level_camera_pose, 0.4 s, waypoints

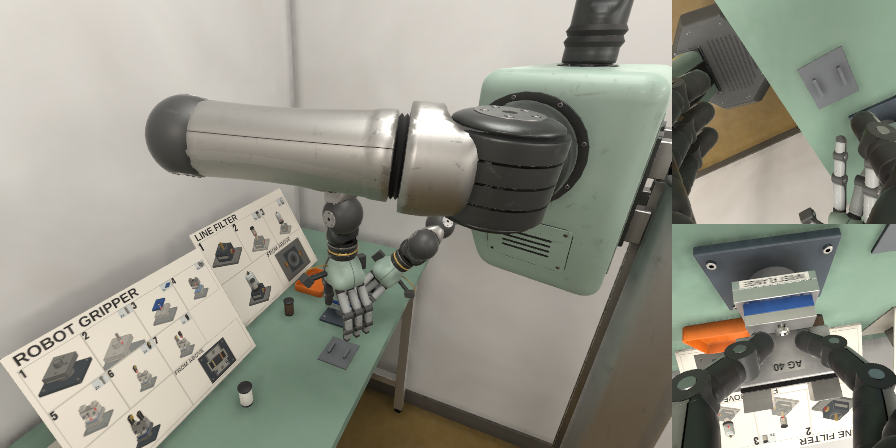R 70 617 858, -64 74 19, -39 -11 -91, 14, tips 0 -17 145, 23 103 129, 0 16 146, -23 102 129. L 12 510 628, 0 100 0, -49 0 87, 99, tips 0 59 145, 23 -58 147, 0 -58 147, -23 -58 147. Base. Camera 714, 0 43 90, 100 0 0
R517654465436574519461489409014t500500500i500500500m500500500r500500500 L503628407500600500451500587099t500500500i500500500m500500500r500500500 B500500500

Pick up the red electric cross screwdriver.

R523644464440579512467490406029t500492500m500508500r500499501 L503628407500600500451500587100
